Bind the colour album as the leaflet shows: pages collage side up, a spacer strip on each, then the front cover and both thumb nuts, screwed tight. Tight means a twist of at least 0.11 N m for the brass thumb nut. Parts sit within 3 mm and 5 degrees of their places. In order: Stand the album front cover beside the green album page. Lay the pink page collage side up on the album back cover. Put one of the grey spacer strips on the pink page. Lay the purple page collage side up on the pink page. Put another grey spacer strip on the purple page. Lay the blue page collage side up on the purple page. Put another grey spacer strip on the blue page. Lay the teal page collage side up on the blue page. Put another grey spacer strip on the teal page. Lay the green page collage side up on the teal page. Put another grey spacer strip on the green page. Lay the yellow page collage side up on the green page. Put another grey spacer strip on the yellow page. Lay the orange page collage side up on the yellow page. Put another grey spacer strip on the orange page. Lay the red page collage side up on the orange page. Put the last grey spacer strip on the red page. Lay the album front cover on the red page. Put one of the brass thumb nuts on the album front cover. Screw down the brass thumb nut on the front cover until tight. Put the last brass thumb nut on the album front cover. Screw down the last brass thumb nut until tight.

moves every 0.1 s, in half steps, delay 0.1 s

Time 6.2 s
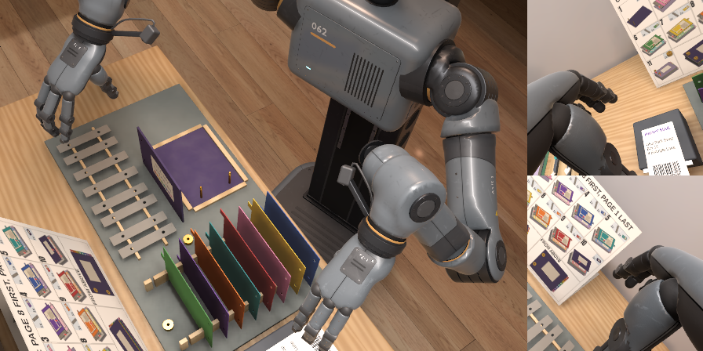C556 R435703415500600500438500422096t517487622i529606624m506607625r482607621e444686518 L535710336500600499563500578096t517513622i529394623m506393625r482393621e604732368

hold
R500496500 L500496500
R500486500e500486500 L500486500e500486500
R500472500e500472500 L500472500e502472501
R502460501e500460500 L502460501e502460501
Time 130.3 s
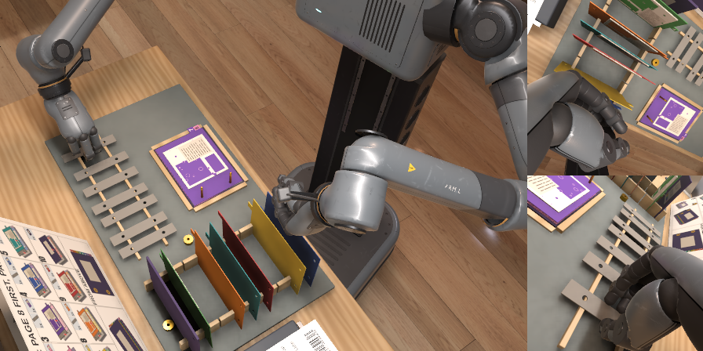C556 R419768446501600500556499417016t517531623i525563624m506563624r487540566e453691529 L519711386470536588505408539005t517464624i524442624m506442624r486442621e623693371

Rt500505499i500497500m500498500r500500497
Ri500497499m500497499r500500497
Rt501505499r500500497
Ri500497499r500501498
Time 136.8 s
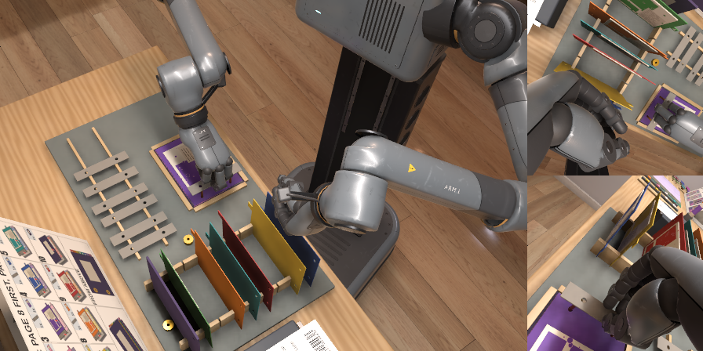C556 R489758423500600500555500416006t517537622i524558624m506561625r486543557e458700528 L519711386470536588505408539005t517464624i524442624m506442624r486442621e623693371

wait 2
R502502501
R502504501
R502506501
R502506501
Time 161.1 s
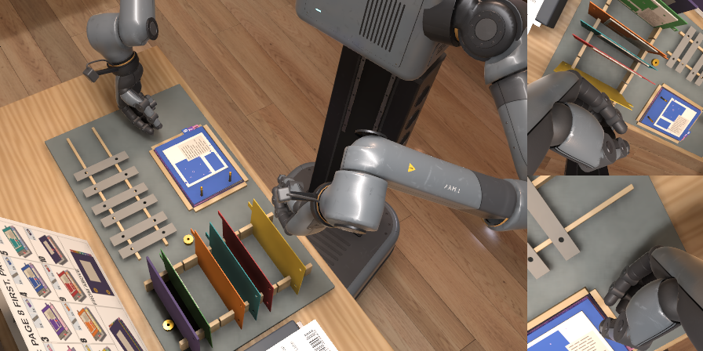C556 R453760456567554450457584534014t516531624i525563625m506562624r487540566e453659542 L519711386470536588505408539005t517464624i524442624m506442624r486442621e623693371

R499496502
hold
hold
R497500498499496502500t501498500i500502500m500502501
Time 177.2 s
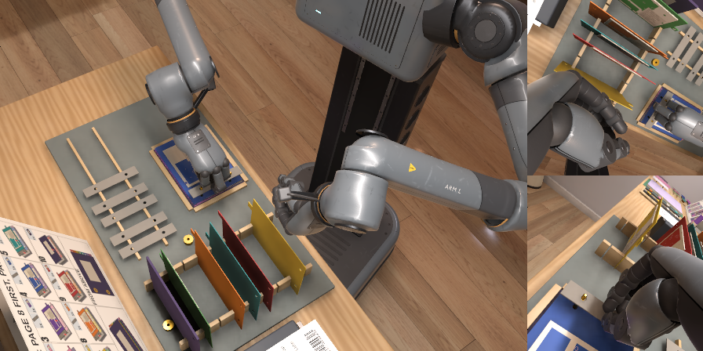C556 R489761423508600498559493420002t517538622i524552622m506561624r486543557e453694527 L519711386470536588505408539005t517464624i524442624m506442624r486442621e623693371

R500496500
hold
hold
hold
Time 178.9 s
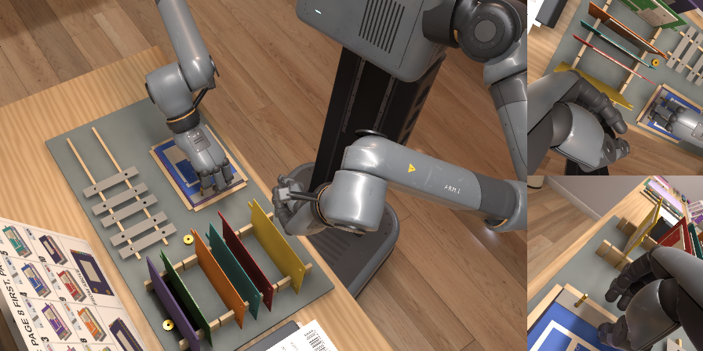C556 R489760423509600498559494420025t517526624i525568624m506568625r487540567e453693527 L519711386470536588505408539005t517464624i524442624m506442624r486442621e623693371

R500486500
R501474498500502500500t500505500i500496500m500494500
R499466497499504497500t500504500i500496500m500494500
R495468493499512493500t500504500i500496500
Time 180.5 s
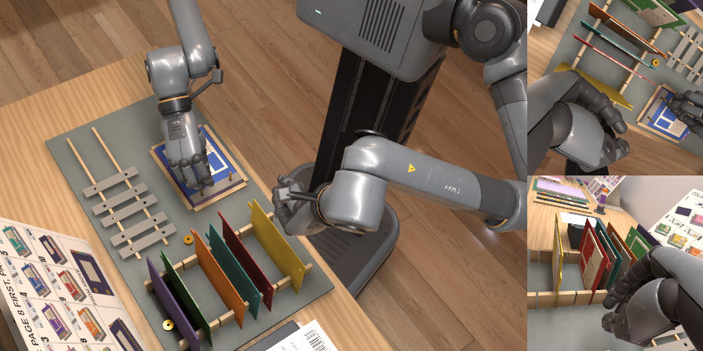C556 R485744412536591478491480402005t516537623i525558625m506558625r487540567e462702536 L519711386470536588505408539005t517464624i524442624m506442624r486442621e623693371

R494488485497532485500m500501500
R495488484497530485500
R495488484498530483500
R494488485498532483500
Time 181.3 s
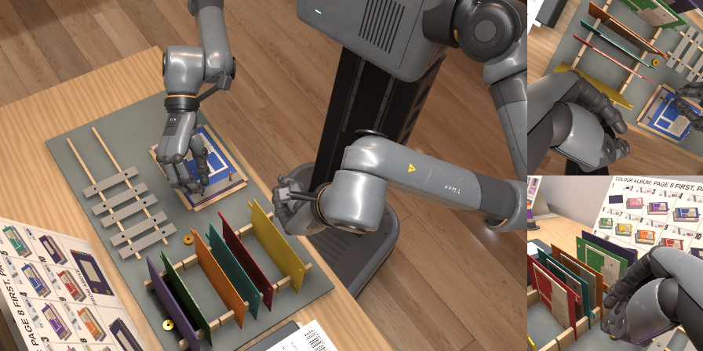C556 R483739405542580458446485417007t517535624i525559625m506559625r487540567e480719535 L519711386470536588505408539005t517464624i524442624m506442624r486442621e623693371

R503496474498526487500
R508502470499524490500
R512506467499522490500
R513508466497520489500
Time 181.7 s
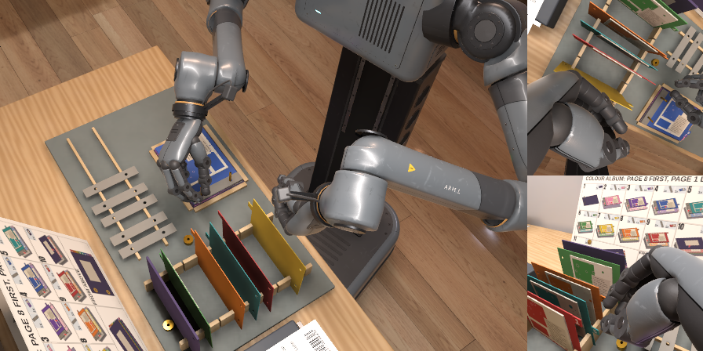C556 R484739398540575448428490431007t517535624i525559625m506559625r487540567e494729526 L519711386470536588505408539005t517464624i524442624m506442624r486442621e623693371

R513508466497520489500
R513508468499520490500
R512504470499520490500
R508502477499516493500
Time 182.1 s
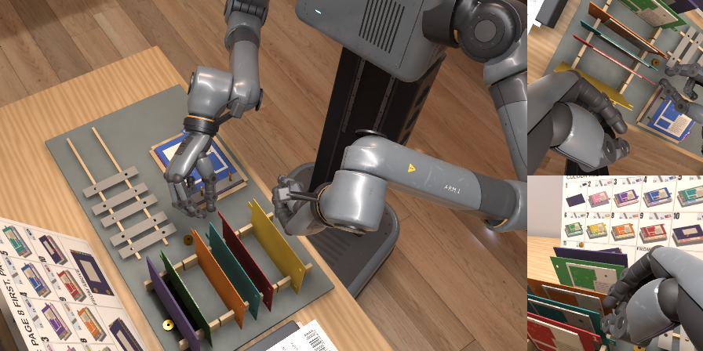C556 R486740390538571441418495443007t517535624i525559625m506559625r487540567e504734518 L519711386470536588505408539005t517464624i524442624m506442624r486442621e623693371

R506504485500510496500
hold
hold
hold
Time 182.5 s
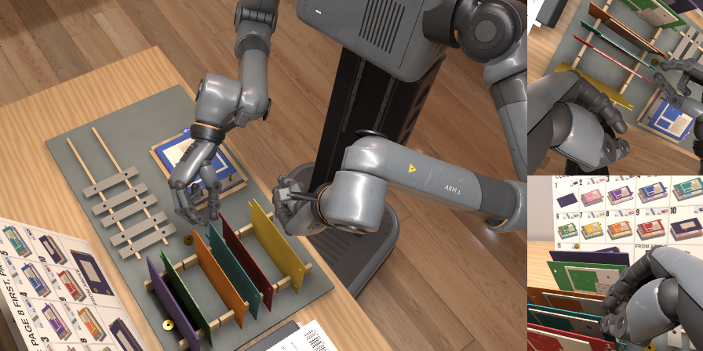C556 R487740388536571439416497446007t517535624i525559625m506559625r487540567e507735515 L519711386470536588505408539005t517464624i524442624m506442624r486442621e623693371

hold
R501502498
R502504497
R504506493
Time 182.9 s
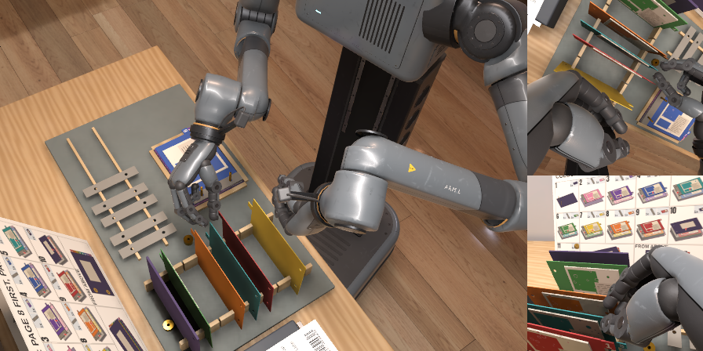C556 R487741388536571439416497446007t517535624i525559625m506559625r487540567e507735515 L519711386470536588505408539005t517464624i524442624m506442624r486442621e623693371

R505508491
R505510491
R505510491
R505510491
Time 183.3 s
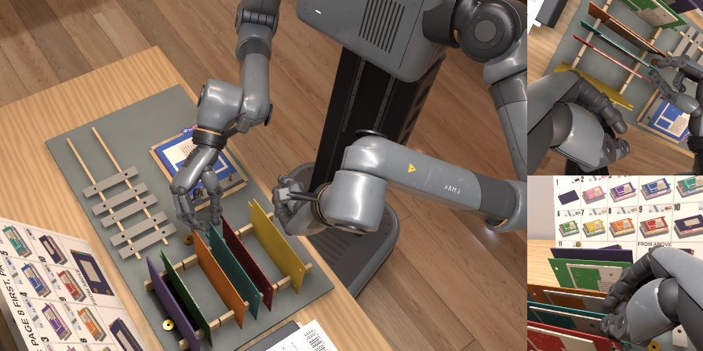C556 R488743386536571439416497446007t517535624i525559625m506559625r487540567e508735514 L519711386470536588505408539005t517464624i524442624m506442624r486442621e623693371

R505510491
R504508493
R503506495
hold
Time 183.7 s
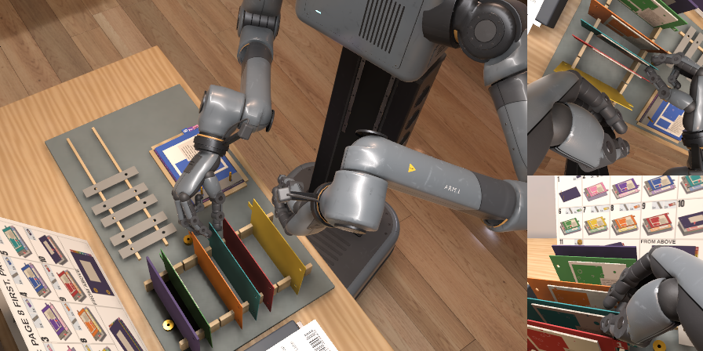C556 R489745385536571439416497446006t517535624i525559625m506558624r487540567e509735513 L519711386470536588505408539005t517464624i524442624m506442624r486442621e623693371

hold
hold
hold
Rt500506500i500495500m500496500
hold
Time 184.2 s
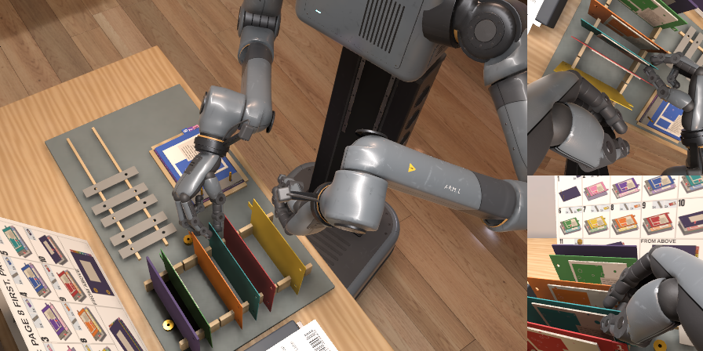C556 R489745385536571439416497446006t517535624i525559625m506557624r487540567e509735513 L519711386470536588505408539005t517464624i524442624m506442624r486442621e623693371

Rt500506500i499495500m500495500
Rt501506498i500497499m500497499
Rt503519492i499491496m500492495r500500497
Rt505530485i499486493m500487492
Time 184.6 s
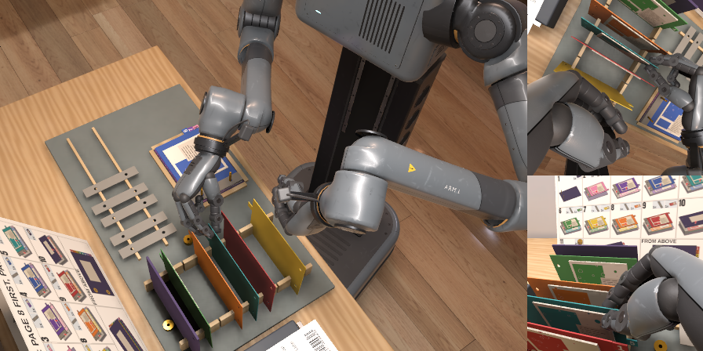C556 R489745385536571439416497446000t516539624i524555625m506554625r487540567e509735513 L519711386470536588505408539005t517464624i524442624m506442624r486442621e623693371

Rt505532483i499484492m500485491r500500497
Ri499483492m500484491r500500497
Rr500500497
Rt506528486i499484493m500485492r500500497
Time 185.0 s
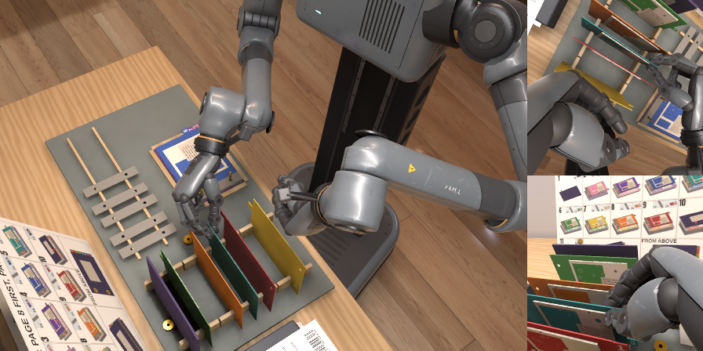C556 R489745384536571439416497446000t516542623i524554624m506554624r487540562e509735513 L519711386470536588505408539005t517464624i524442624m506442624r486442621e623693371

Rt505521491i499488495m500489494r500500497
hold
Ri499487495r500501497
R502498501
R502494501
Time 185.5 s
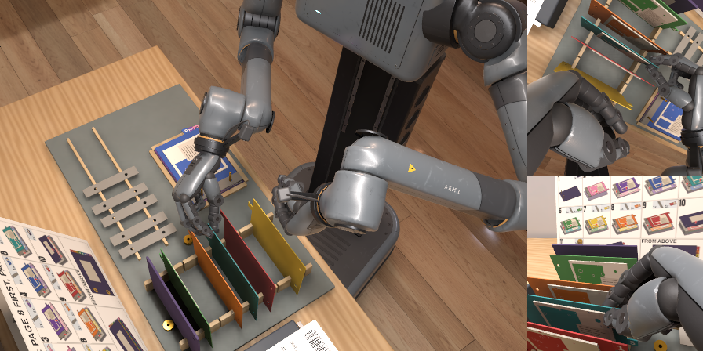C556 R489745385536571439416497446000t516542623i524554625m506554624r487541558e509735513 L519711386470536588505408539005t517464624i524442624m506442624r486442621e623693371

R500488500r500501499
R500482500
R501476503
R501472503
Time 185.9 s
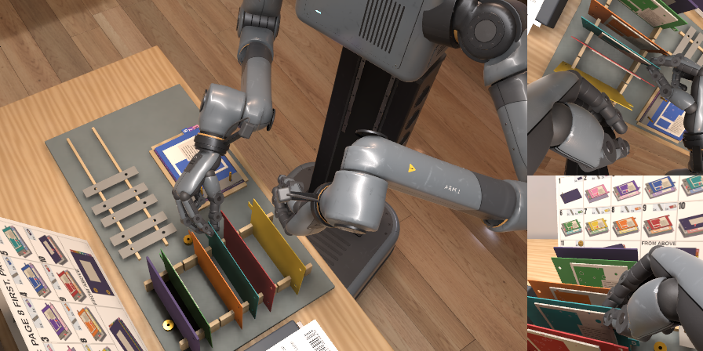C556 R489743385536571439416497446000t516542623i524554625m506554624r487542556e509735512 L519711386470536588505408539005t517464624i524442624m506442624r486442621e623693371

R502470501
R502468501e490496494
R498468503
R493468508
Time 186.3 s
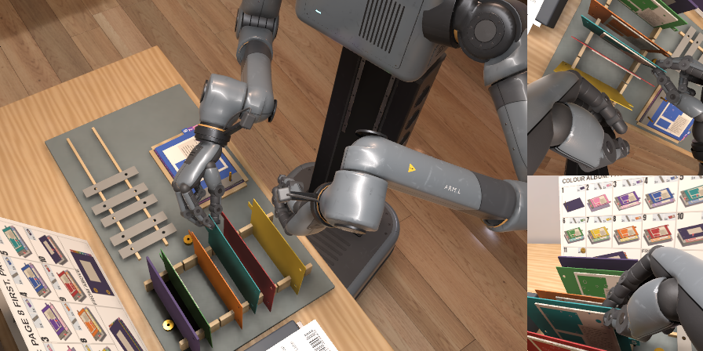C556 R489735385536571439416497446000t516542623i524554625m506554624r486542556e507734511 L519711386470536588505408539005t517464624i524442624m506442624r486442621e623693371

R484474523
R471482543
R458490561
R453492570
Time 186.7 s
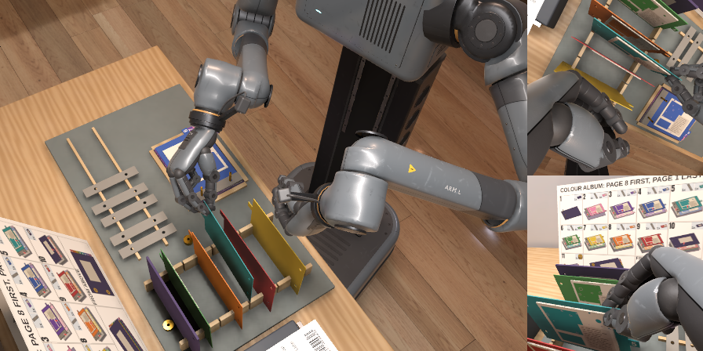C556 R485730392536571439416497446000t516542623i524554625m506554624r486542556e505733517 L519712386470536588505408539005t517464624i524442624m506442624r486442621e623693371

R451494574
R450496575
R450496575e484470576
R450496575
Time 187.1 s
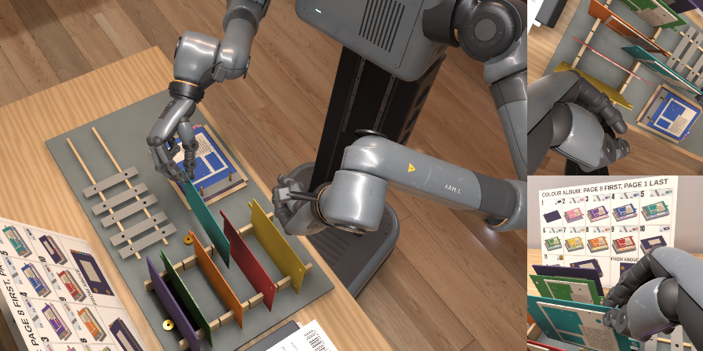C556 R474729408536571439416497446000t516542623i524554625m506553624r486542556e502728533 L519711386470536588505408539005t517464624i524442624m506442624r486442621e623693371

R450496573
R451496571502500497500
R458498561507500492500t505524489i499486494m500489494r500501500
R470502545511500485500t504522490i499487494
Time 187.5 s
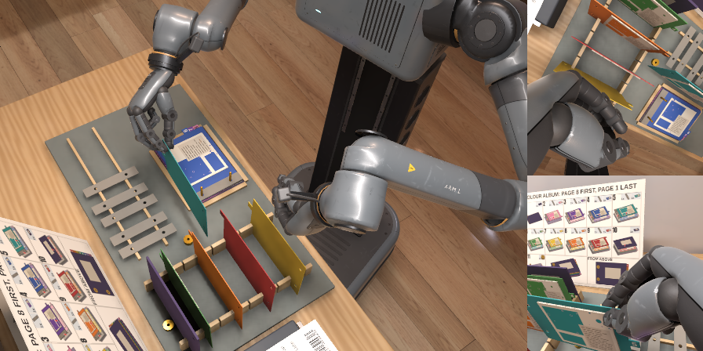C556 R463729423538571440416499446000t516542623i524554625m506553624r486542556e500720546 L519711386470536588505408539005t517464624i524442624m506442624r486442621e623693371

R480504532516502479500
R486504524521502475500
R491504520522502473500t505523489i499486494 L500500500
R492504518520502472500
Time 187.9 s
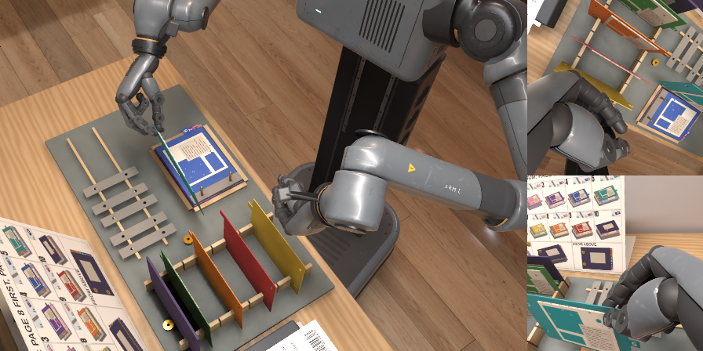C556 R460729430549571448417519448000t516542623i524554625m506553624r486543556e493717547 L519711386470536588505408539005t517464624i524442624m506442624r486442621e623693371

R491504520520502472500t505526487i499484493m500487493
R491504520523502472500t505529485i499483492m500486492
R492506518523500472500t506531484i499482491m500485492
R490508517523500472500
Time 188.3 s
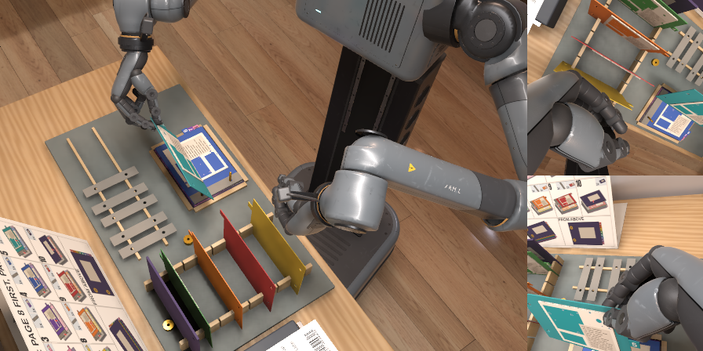C556 R459730435561567457422541454000t516542623i524554625m506553624r486543556e487716546 L519711386470536588505408539005t517464624i524442624m506442624r486442621e623693371

R491508516522502473500
R494514515520502472500
R494518515520502472500t506528486i499484492m500487492
R495522513523500472500t504521491i499487495m500490495
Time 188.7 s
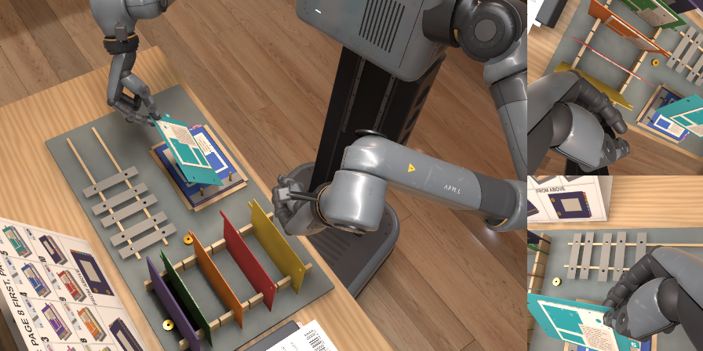C556 R457732438574559466432564463000t516542623i524554624m506553624r486543556e480714542 L519711386470536588505408539005t517464624i524442624m506442624r486442621e623693371

R499526511523500472500
R499530511520502472500t504523490i499486494
R499532511520502472500t504522490
R499532511522502473500i499487494e476490482
